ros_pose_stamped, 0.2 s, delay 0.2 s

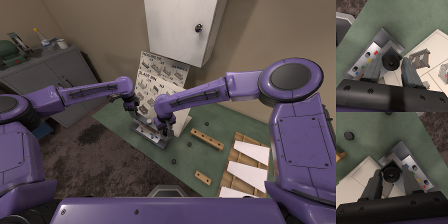R 422 15 134, 0 0 -100, -46 89 0, 43. L 545 203 133, 0 0 -100, 100 0 0, 43. Base. Head 0 52. Camera 125 0 676, 62 0 -79, 0 -100 0
right_pose: {position: {x: 0.4217, y: 0.0153, z: 0.1337}, orientation: {x: 0.236, y: -0.972, z: 0.000, w: 0.000}}
right_gripper: {position: 0.0427}
left_pose: {position: {x: 0.5449, y: 0.2026, z: 0.1327}, orientation: {x: 0.706, y: 0.708, z: 0.001, w: 0.001}}
left_gripper: {position: 0.0426}
base: {forward: 0.0000, left: 0.0000, turn_left: 0.000}
head: {pan: 0.001, tilt: 0.906}

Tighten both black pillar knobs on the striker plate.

right_pose: {position: {x: 0.4220, y: 0.0155, z: 0.1335}, orientation: {x: 0.643, y: -0.766, z: 0.000, w: 0.001}}
left_pose: {position: {x: 0.5453, y: 0.2029, z: 0.1327}, orientation: {x: 0.272, y: 0.962, z: -0.001, w: -0.001}}
